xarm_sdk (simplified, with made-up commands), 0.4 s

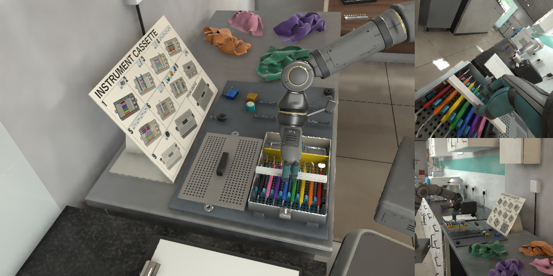R 362 292 66, 2 -5 -100, -29 96 -5, 9, tips 12 27 105, 18 49 106, 3 49 106. Base. Camera 189 779 642, 48 -57 -67, -82 -56 -11
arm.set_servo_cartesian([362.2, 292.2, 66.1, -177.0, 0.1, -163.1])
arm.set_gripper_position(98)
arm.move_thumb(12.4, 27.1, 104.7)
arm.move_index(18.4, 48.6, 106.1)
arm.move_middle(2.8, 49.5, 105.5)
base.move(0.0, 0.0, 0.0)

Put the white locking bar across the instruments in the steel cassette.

arm.set_servo_cartesian([360.8, 293.0, 62.5, -177.1, -0.3, -163.8])
arm.set_gripper_position(0)
arm.move_thumb(14.4, 41.1, 99.7)
arm.move_index(16.5, 38.6, 102.1)
arm.move_middle(3.2, 44.6, 103.6)
base.move(0.1, 0.0, 0.0)
